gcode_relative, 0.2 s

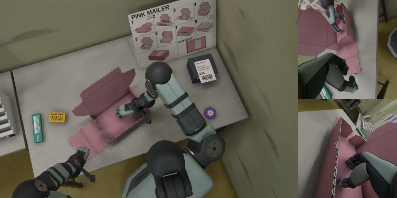R 422 -116 814, 1 0 -100, 59 81 1, 44, tips 8 12 104, 16 70 105, 3 67 105, -11 69 102. L 378 160 872, 0 26 -96, -54 81 22, 4, tips 13 -15 90, 16 -26 70, 5 -37 62, -8 -34 55. Base. Camera 75 55 2143, 24 -22 -95, -66 -75 0

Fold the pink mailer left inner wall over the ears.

T1 G91 G1 X-5.9 Y3.7 Z1.0
T2 G91 G1 X-7.5 Y6.6 Z-8.1 A-4.2 B-0.6 C1.0 S4.0
